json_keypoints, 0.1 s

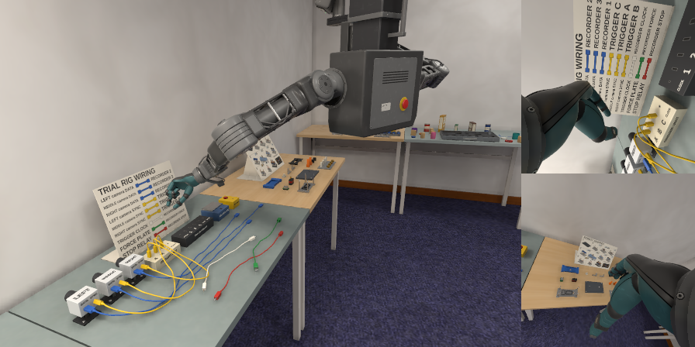R 399 -352 622, 0 0 -100, 100 0 0, 96, tips 15 -12 123, 21 106 124, 4 106 125, -13 107 122. L 405 621 215, -16 71 -68, -96 -28 -6, 14, tips 15 -27 124, 15 -67 125, 7 -44 74, -10 -40 66. Base. Camera -694 1004 681, 77 -56 -30, -60 -80 -4
{"right": {"points": [398.7, -352.3, 741.7, 340.6, -352.3, 621.7, 456.6, -352.2, 621.7], "thumb": [14.9, -12.1, 123.1], "index": [21.1, 105.7, 124.2], "middle": [3.9, 106.3, 125.3], "ring": [-12.5, 106.7, 121.6]}, "left": {"points": [424.1, 535.6, 297.6, 388.5, 616.3, 214.4, 420.7, 625.5, 216.4], "thumb": [15.0, -26.6, 124.3], "index": [15.2, -66.6, 125.3], "middle": [6.6, -43.6, 74.2], "ring": [-9.9, -40.1, 65.9]}, "base": [0.0, 0.0, 0.000]}

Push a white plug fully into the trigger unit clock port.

{"right": {"points": [398.8, -352.4, 741.9, 340.7, -352.3, 621.9, 456.7, -352.3, 621.9]}, "left": {"points": [421.2, 538.5, 289.7, 376.3, 616.2, 208.3, 408.8, 622.1, 202.9], "thumb": [15.3, -26.8, 123.8], "index": [15.1, -66.7, 125.2], "middle": [6.6, -43.6, 74.3], "ring": [-9.9, -40.2, 65.5]}}
